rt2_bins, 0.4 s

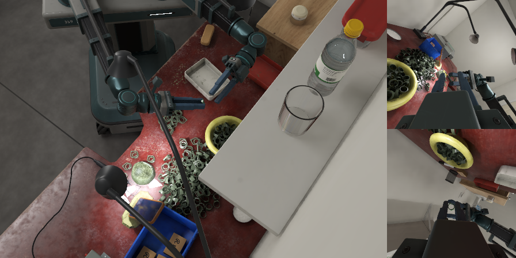R 631 236 186, 2 98 -20, -94 -5 -35, 16. L 619 288 206, 70 -70 -11, -30 -44 84, 32. Camera 1284 80 1399, -42 9 -90, 14 99 3

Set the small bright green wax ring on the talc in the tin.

0 128 128 128 128 128 128 208 132 113 122 106 160 144 153
